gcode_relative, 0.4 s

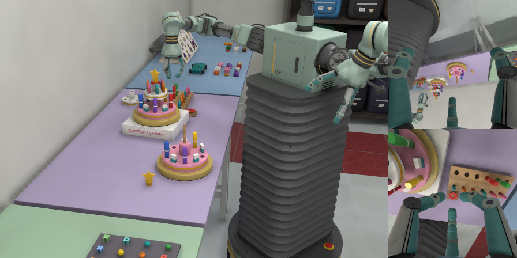R 314 -494 196, 1 1 -100, -92 -38 -1, 32, tips 0 -24 146, 21 12 146, -21 12 147. L 323 379 342, 17 -39 -91, 61 76 -21, 142, tips 0 82 147, 71 -41 147, -71 -41 147. Base. Camera 1384 1116 831, -54 -73 -43, -80 59 1

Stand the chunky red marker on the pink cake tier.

T1 G91 G1 X-59.2 Y-78.7 Z-57.9 A0.0 B0.0 C0.0 S31.5
T2 G91 G1 X-0.3 Y-0.1 Z0.0
